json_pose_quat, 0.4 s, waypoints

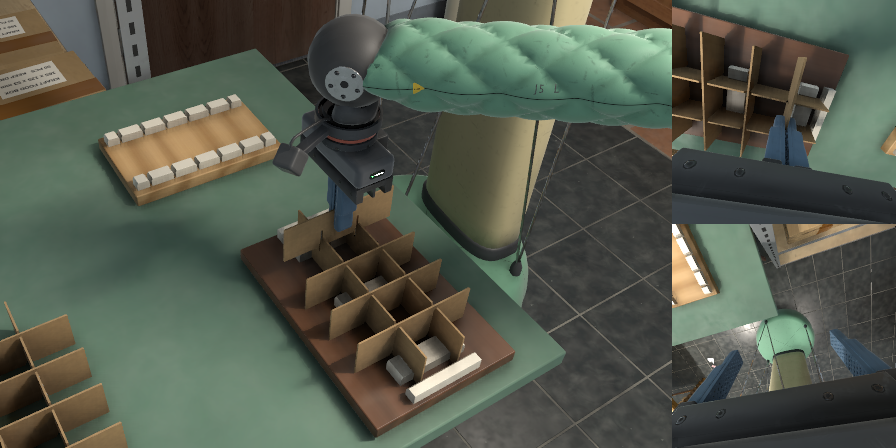R 420 -81 239, 0 0 -100, 0 -100 0, 110. L 534 441 89, 0 0 -100, 6 -100 0, 1. Camera 887 974 696, -39 -60 -70, -87 50 6
{"right": {"position": [0.420, -0.081, 0.239], "rotation": [0.001, 1.000, 0.000, -0.001], "gripper": 0.110}, "left": {"position": [0.534, 0.441, 0.089], "rotation": [0.000, 1.000, 0.031, -0.001], "gripper": 0.001}}

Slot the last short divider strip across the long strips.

{"right": {"position": [0.420, -0.082, 0.239], "rotation": [0.000, 1.000, 0.000, -0.001]}, "left": {"position": [0.535, 0.441, 0.079], "rotation": [0.000, 1.000, 0.030, -0.001], "gripper": 0.000}}
